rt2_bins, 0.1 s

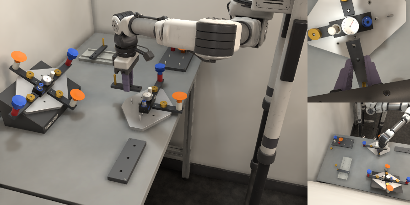R 604 149 947, 0 0 -100, -2 100 0, 23. Base. Camera 214 1105 1573, 25 -79 -56, -96 -29 -1

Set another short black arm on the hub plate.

0 128 128 122 128 128 128 254 128 128 128
